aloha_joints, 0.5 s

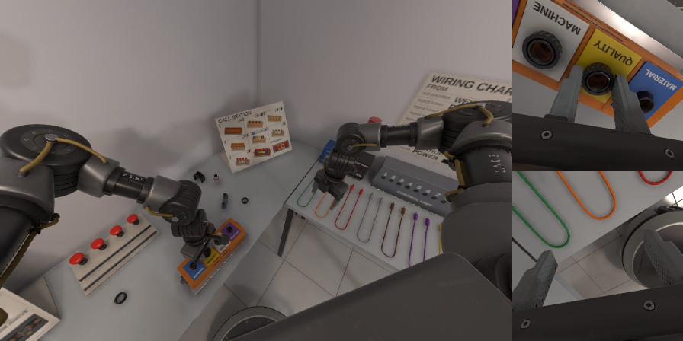R joints 96 56 -119 108 -66 -4 35, 452 -410 871, 0 0 -100, -97 -25 1, 89. L joints 94 3 -128 113 -54 -10 -115, 398 78 824, 1 0 -100, -77 63 0, 31. Torso joints 759. Base. Camera 128 -24 1457, 67 -20 -71, -29 -96 0
[1.638, 0.055, -2.230, 1.964, -0.936, -0.179, -1.998, 0.28, 1.674, 0.985, -2.076, 1.890, -1.159, -0.070, 0.618, 0.81, 0.759, 0.000, 0.000, 0.000]

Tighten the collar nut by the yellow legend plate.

[1.624, 0.069, -2.198, 1.970, -0.973, -0.181, -2.128, 0.00, 1.680, 0.987, -2.074, 1.896, -1.164, -0.068, 0.621, 0.81, 0.756, 0.000, 0.000, 0.000]
